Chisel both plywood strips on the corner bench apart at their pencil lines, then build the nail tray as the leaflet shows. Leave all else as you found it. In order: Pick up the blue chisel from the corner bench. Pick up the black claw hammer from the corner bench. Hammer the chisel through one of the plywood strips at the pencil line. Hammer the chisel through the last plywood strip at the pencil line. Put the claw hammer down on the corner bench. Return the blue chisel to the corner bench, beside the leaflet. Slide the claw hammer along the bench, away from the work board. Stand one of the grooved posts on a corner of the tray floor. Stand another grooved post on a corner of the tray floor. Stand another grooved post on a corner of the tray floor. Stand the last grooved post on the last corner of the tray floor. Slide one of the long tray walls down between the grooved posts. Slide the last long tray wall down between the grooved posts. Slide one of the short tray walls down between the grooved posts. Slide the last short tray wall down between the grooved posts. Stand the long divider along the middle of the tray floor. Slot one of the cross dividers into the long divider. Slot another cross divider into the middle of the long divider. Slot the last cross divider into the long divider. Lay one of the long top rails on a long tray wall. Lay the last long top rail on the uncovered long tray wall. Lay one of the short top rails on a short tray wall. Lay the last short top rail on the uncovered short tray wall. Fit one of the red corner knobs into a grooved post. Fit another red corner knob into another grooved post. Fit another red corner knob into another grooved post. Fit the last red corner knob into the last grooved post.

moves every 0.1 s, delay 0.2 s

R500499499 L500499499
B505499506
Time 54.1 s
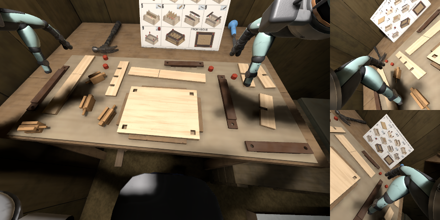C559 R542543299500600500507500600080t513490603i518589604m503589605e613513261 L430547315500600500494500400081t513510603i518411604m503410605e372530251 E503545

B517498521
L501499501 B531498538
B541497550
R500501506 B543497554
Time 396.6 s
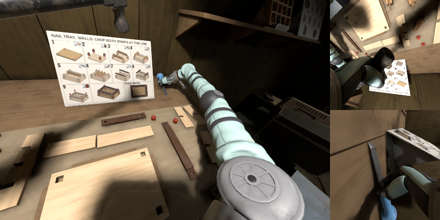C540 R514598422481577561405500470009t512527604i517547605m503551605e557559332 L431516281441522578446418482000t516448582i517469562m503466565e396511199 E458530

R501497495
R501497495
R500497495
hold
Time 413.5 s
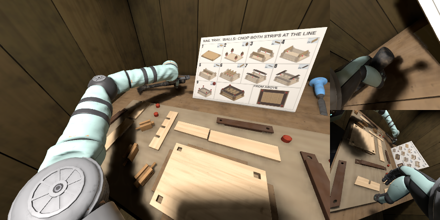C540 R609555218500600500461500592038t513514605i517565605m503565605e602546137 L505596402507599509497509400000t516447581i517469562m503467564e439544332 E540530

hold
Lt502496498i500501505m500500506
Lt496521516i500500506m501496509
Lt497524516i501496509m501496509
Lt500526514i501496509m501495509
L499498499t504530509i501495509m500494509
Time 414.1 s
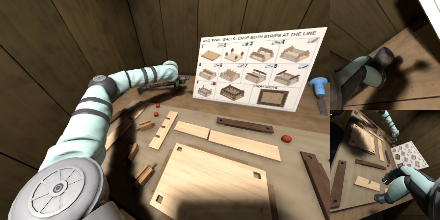C540 R609555218500600500461500592038t513514605i517565605m503565605e602546137 L505596402508599508497508400000t514456590i517469567m504465570e439544332 E540530

L499498499501500503500t499524506i500494509m500493509
Lt496516502i500493508m501492509
Li500492508m501491508
Lt497502500i501491508m500491508
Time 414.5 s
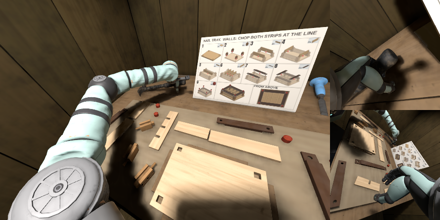C540 R609555218500600500461500592038t513514605i517565605m503565605e602546136 L505597401505600508497509400015t515488603i517462579m504458582e440544332 E540530

L499498499i499490507m500490507
Lt499500500i498490506m500489506
Li497489505m501488506
Li497488505m501491505
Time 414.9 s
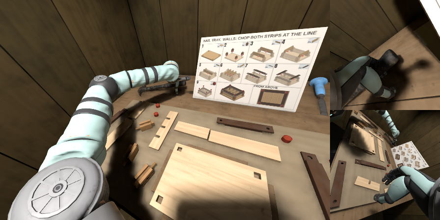C540 R609555218500600500461500592038t513514605i517565605m503565605e602546136 L505597401505600508497508400031t510491603i517450589m505445592e440544332 E540530

Li500489504m501494504
Li503493504m501496504
Li504499503m501497503
Li504507502m500497503
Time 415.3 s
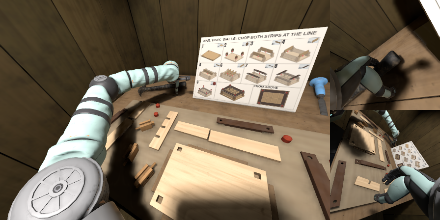C540 R609555218500600500461500592038t513514605i517565605m503565605e602546136 L505597401505600508497508400042t510491602i516439595m505435598e440544332 E540530

Lt500501500i502507502m500496503
Lt501503501i499503502m499498503
Li496503502m499498503
Lt501502501i496503502
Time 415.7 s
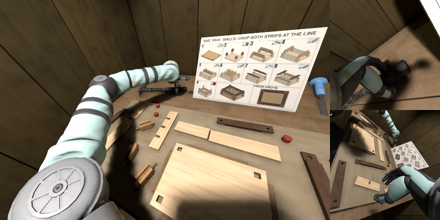C540 R609555218500600500461500592038t513514605i517565605m503565605e602546137 L505596402505600508497509400043t510491602i520441598m506431602e440544332 E540530

Li496503502
Li496501502
Li498498502
Li501494502
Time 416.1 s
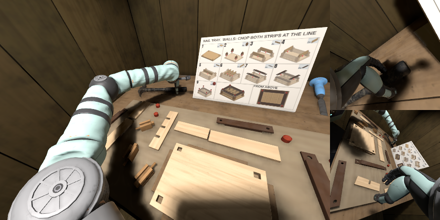C540 R609555218500600500461500592038t513514605i517565605m503565605e602546137 L505596402505599509497509400046t511494603i515440602m505429604e440544332 E540530

Li505490502
Li506488501
Lt500501500i504493501m499500500
Li501497501
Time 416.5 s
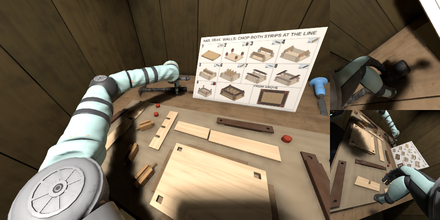C540 R609555218500600500461500592038t513514605i517565605m503565605e602546137 L505597401505600508497509400050t511494603i517432604m505429604e440544332 E540530

Lt501503501i500497502m499499501
Lt501508501i499492501m500493501
Lt501513500i499487499m500486501
Lt501513499i498487498m500484500
Lt501509499m500487500
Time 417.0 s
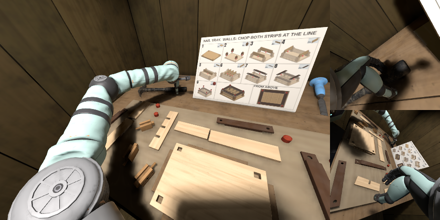C540 R609555218500600500461500592038t513514605i517565605m503565605e602546137 L505597402505600508497509400063t512499604i519422606m504426605e440544332 E540530

hold
hold
hold
hold
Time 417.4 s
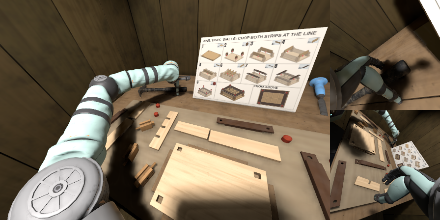C540 R609555218500600500461500592038t513514605i517565605m503565605e602546137 L505597402505600508497509400081t513510603i518411604m504410605e440544332 E540530

Lt500497501i500508501m500504500
Lt500491501i500514501m500510500
Lt500489501i500515501m500511500
Lt500488500i500513500m500511500
Lt500489500i500513500m500512500
Lt500489500i500510500m500512500
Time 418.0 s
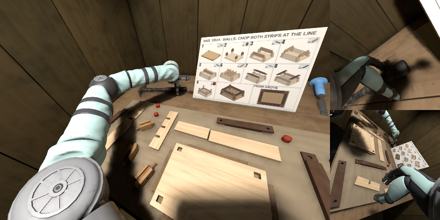C540 R609555218500600500461500592038t513514605i517565605m503565605e602546137 L505597402505600508497509400066t513501605i518425605m504420605e440544332 E540530

Lt500488500i500505500m500512500
Lt500495500i500502500m500501500
Lt500501500m500501500
Lt500498500i500501500m500503500
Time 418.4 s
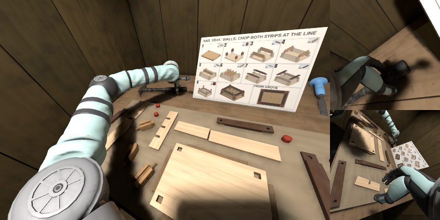C540 R609555218500600500461500592038t513514605i517565605m503565605e602546137 L505597402505600508497509400041t513488605i517436605m504434606e440544332 E540530

Lt500492499i500506499m500505499
Lt500499500i500501500m500501500
Lt500498500i500501500m500501500
Lt500501500i500498500
